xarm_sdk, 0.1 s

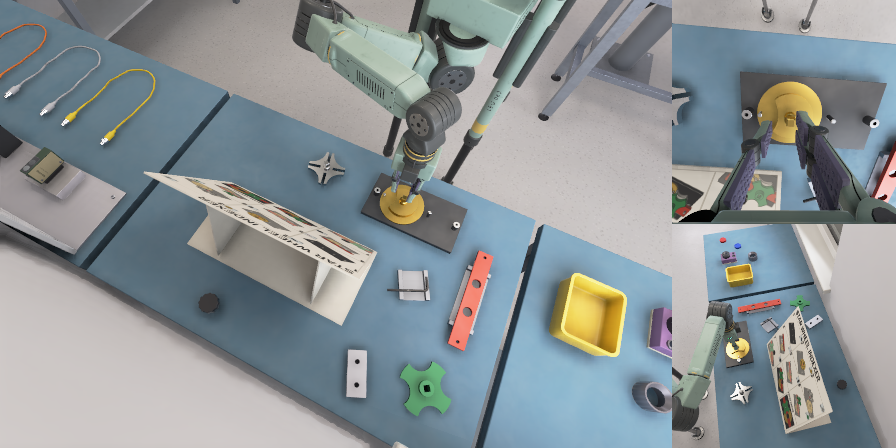R 570 84 88, 1 1 -100, -23 97 0, 30. Base. Camera 992 175 776, -34 -22 -92, -58 81 2
arm.set_servo_cartesian([570.4, 84.4, 87.9, 179.8, 0.4, -166.9])
arm.set_gripper_position(212)
base.move(0.0, 0.0, 0.0)

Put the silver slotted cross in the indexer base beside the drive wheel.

arm.set_servo_cartesian([573.3, 59.3, 90.7, 179.7, 0.4, -173.4])
base.move(-0.1, 0.1, 0.0)
